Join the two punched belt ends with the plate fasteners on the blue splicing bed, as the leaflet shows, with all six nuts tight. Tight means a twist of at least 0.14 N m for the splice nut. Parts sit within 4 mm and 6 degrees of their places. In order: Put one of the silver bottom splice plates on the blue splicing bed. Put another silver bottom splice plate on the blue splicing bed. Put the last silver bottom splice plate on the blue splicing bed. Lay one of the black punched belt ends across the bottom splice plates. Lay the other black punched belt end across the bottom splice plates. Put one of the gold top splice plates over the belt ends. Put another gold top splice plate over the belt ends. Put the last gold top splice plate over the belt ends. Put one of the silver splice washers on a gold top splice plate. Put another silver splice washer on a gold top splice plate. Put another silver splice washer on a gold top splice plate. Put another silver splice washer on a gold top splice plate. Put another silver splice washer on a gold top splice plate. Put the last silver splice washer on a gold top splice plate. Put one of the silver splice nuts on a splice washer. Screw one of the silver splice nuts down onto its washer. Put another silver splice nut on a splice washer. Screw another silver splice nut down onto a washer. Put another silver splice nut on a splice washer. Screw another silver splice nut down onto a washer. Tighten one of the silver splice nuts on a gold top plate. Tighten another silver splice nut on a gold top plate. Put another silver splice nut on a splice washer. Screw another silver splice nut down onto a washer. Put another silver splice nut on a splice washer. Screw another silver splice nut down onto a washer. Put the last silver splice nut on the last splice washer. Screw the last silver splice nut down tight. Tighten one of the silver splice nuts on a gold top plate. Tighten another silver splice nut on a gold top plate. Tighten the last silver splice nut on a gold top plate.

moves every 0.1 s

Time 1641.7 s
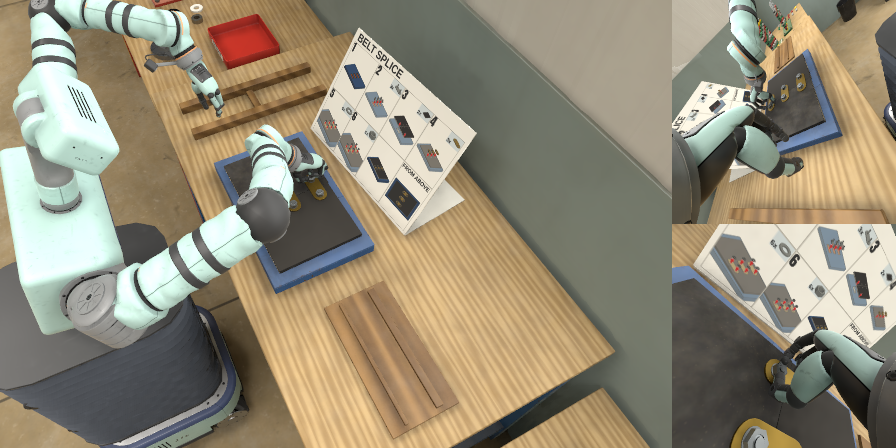C556 R486747446502600501594498535005t514527590i517552592m506537553e469674369 L425722481500600500421501562017t513481604i513440605m505463562e336678511

R498499500500504500500
R498499500500504499500
hold
hold
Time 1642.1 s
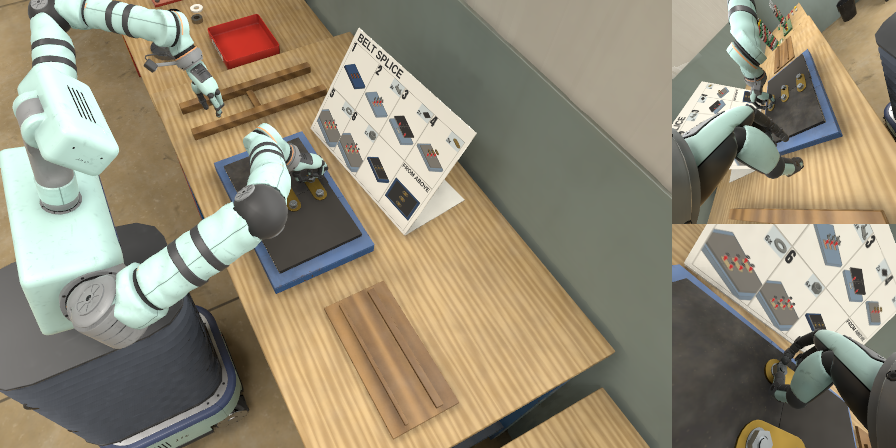C556 R486748446503600500595497530005t514527590i517552592m506537553e468673370 L425722481500600500421501562017t513481604i513440605m505463562e336678511

R499498500500503500500
R499498500501505500500
R499498500501506500500
R499498500500506500500
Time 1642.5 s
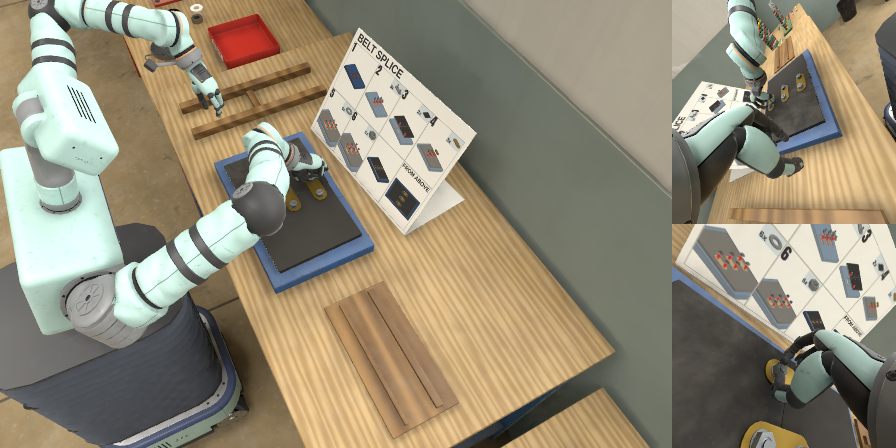C556 R486748446503600501597497524005t514527590i517552592m506537553e467673372 L425722481500600500421501562017t513481604i513440605m505463562e336678511

R499498500500506500500
R499498500500506500500
R499498499500506500500
R499498499500506500500
